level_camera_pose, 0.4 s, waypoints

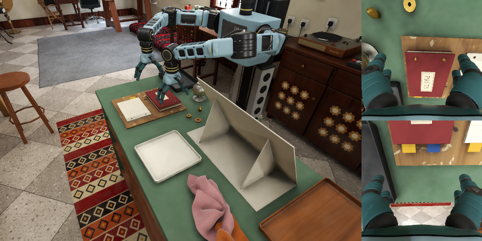R -178 530 1087, 0 100 0, -87 0 -50, 112, tips 19 -77 124, 19 77 124, -19 77 124, -19 -77 125. L -39 548 886, 1 100 0, -85 1 -52, 112, tips 19 75 125, 19 -75 126, -19 -74 126, -19 74 126. Base. Camera 621, 0 62 78, 100 0 0
R455633522500600500413500450112t500500500i500500500m500500500r500500500 L490637472501600500415501448112t500500500i500500500m500500500r500500500 B500500500

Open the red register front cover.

Ri500499500 L477637484500600500414500449112t500501499i500498499m500497498r500503498
